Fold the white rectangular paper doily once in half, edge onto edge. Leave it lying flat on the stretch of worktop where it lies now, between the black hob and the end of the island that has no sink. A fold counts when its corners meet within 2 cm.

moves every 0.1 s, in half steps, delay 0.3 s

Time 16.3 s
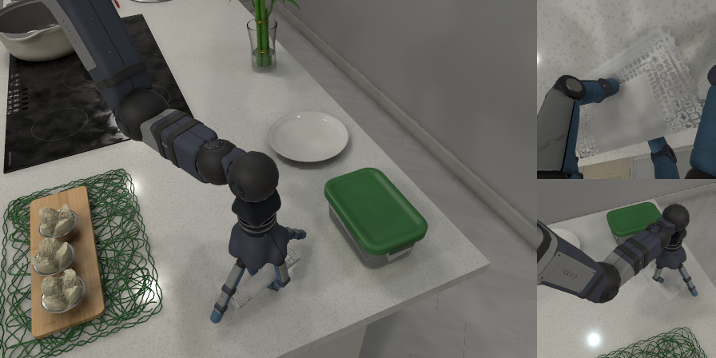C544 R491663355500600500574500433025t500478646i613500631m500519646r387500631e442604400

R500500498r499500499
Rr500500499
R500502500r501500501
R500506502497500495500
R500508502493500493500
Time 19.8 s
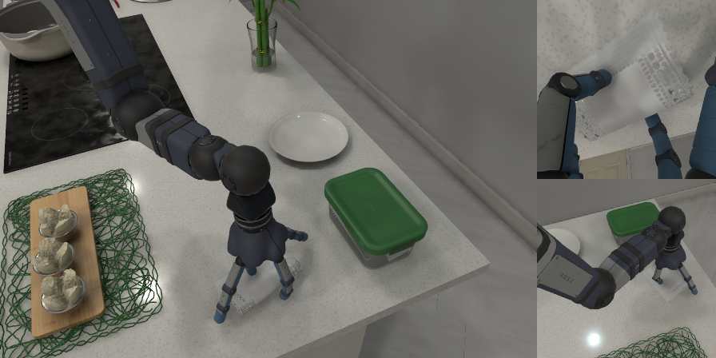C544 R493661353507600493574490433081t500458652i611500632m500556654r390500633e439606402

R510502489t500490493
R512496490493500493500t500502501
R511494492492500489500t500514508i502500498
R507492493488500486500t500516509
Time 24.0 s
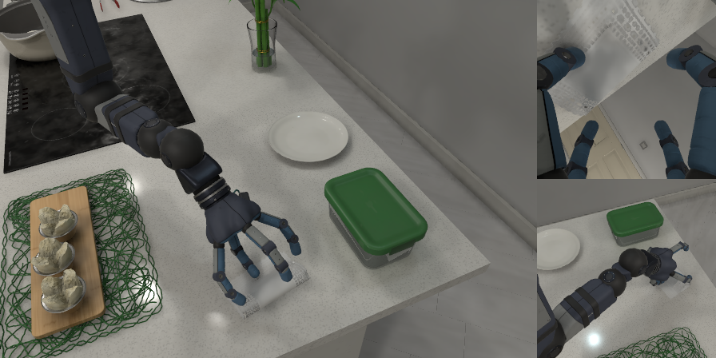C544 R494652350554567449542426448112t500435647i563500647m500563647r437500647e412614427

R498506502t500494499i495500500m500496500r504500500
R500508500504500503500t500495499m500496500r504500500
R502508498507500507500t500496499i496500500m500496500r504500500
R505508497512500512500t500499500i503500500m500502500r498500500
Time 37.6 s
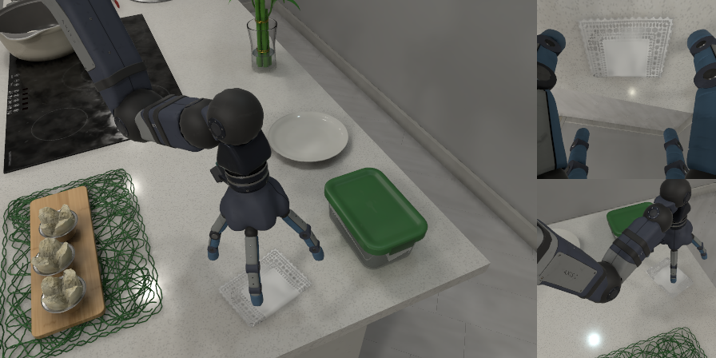C544 R493638350510599487599488489150t500414646i586500647m500586647r414500647e441604399

done
